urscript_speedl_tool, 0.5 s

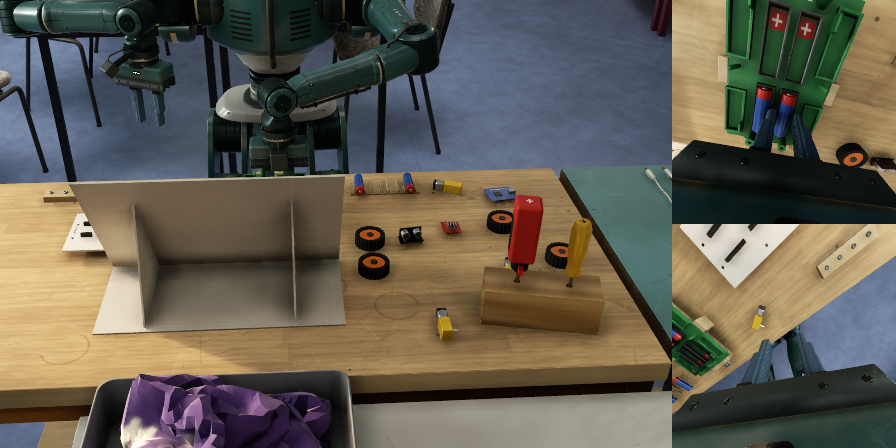R -382 672 1465, 0 100 0, -93 0 37, 35. L -109 778 1332, 0 100 0, 100 0 6, 23. Base. Camera 844, 0 54 84, 100 0 0

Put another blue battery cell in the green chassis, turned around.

speedl(in_tool([0.000, 0.000, 0.000, 0.00, 0.00, 0.00]), a=5) # right
rq_move(173) # right
speedl(in_tool([0.040, 0.055, -0.073, 0.00, 0.00, 0.00]), a=5) # left
rq_move(201) # left
set_base([0.000, 0.000, 0.000])
